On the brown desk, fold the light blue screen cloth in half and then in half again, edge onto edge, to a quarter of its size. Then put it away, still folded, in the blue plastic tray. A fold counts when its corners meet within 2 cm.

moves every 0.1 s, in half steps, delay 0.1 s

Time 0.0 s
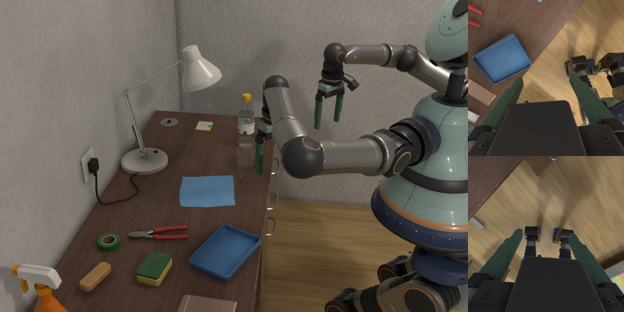C531 R580689608501600501579499561080e644641636 L531687539500600501579500561080e540638469

hold
L498500500
L490500502504500500500
L476500506508498500500
L460502508512496500500
L446504508516496500500
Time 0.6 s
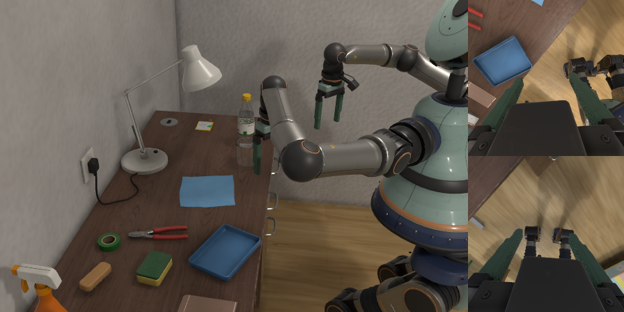C531 R580689608501600501579499561080e644641636 L528687539500600504579498562080e540640468

L432508508518496500500e492550496
L420516510520496498500
L414526512520498498500e488566508
L412540516520498500500e482578520
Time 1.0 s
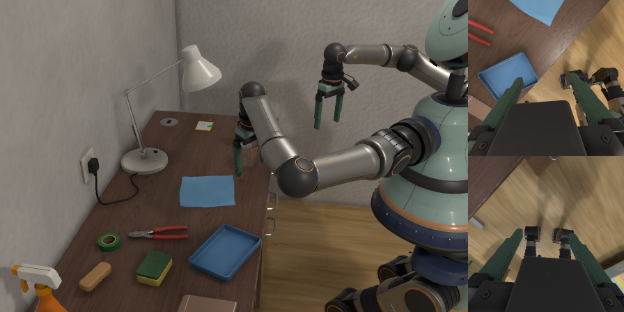C531 R580689608501600501579499561080e644641636 L514689541501598517577488563080e538651468

L414554520516500500500e482580532
L418564530512506498500e476578554
L428576542508510498500e476570566
L440584554504514498500
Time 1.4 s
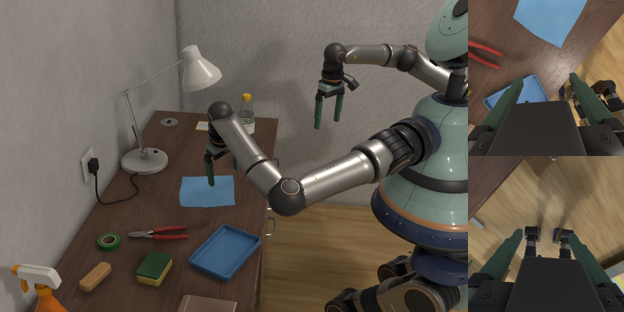C531 R580689608501600501579499561080e645641636 L495700546504595530577478560080e534668475

L454582564500518500500
L468578574496524502500
L480568580490530504500
L488556584486532508500
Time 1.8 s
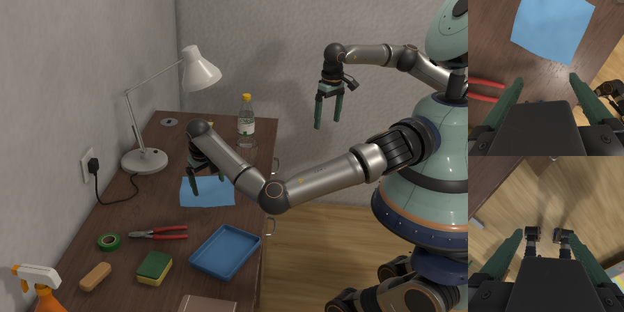C531 R580689608501600501579499561080e644641636 L485717560510595530584476548080e529680495

L494538580486532510500
L498524576484534512500
L500510566482532512500
L500500554484528514500
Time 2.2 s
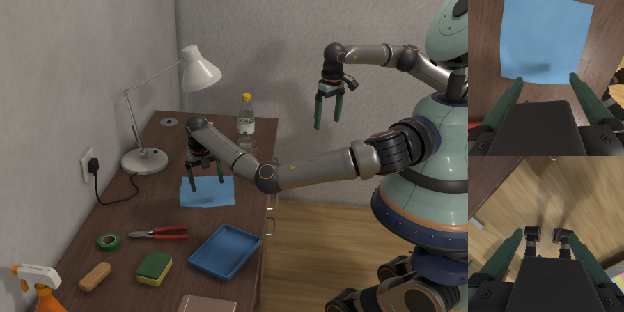C531 R580689608501600501579499561080e644641636 L483726575511598518594484531080e529681519

L498492544486524514500
L498488534488520512500
L498488526490516508500
L498490516492510506500
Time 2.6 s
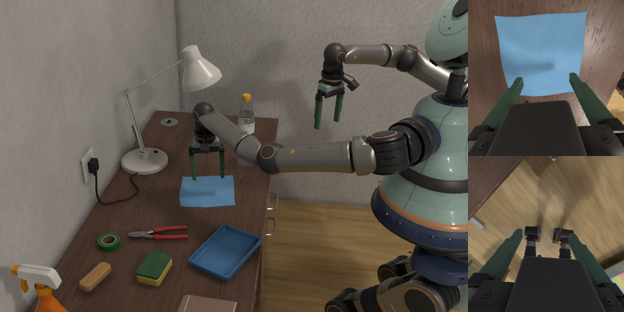C531 R580689608501600501579499561080e644641636 L483725587503600504599497510080e531676534

hold
L500498502
hold
hold
L496528504500500500490
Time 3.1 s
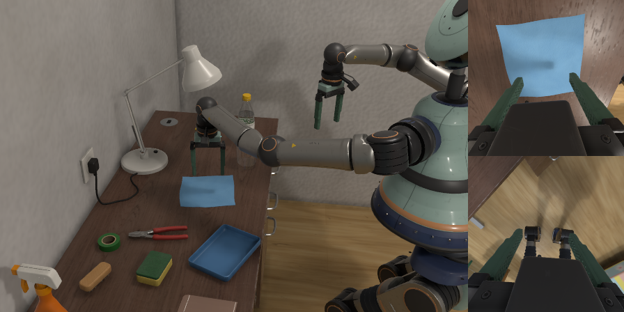C531 R580689608501600501579499561080e644641636 L483724589500600500600500506080e531673537

L492556508500500500480
L492568508
L494566508
L496552504
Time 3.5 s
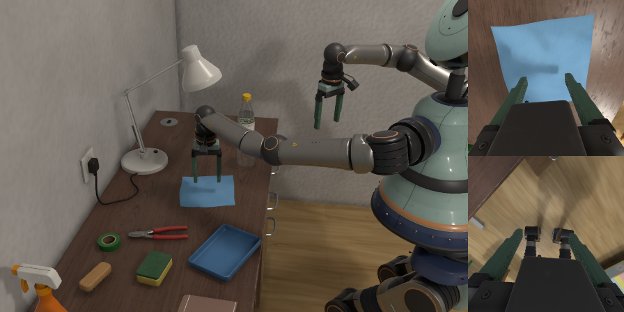C531 R580689608501600501579499561080e644641636 L482734591500600500600500506060e534675542

L498534502
L498516500
hold
L500506500
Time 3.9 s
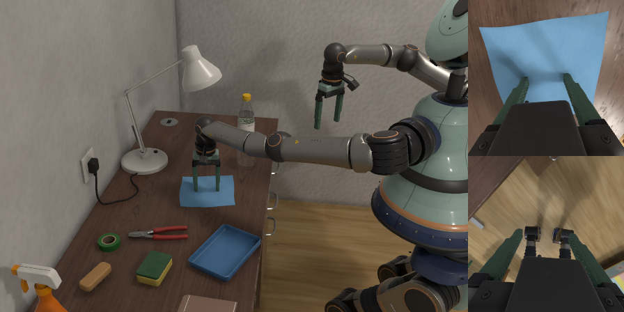C531 R580689608501600501579499561080e644641636 L481741591500600500600500506060e536675546

hold
L502506500
L516506500500502500500
L534506496500506500500
L548504492500508500500
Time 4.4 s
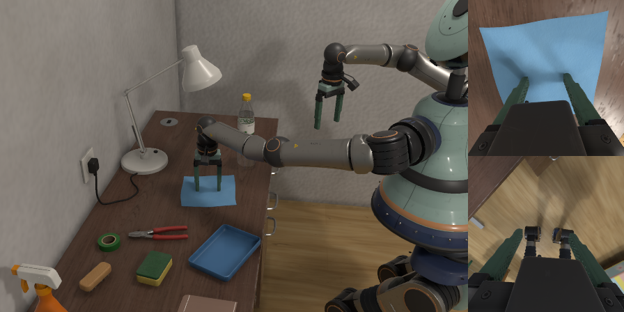C531 R580689608501600501579499561080e644641636 L483741591499600500600501504060e535677543

L560504490500508498500e488538434
L568504490500510498500e492530438
L572504488498510498500
L572504488498510498500
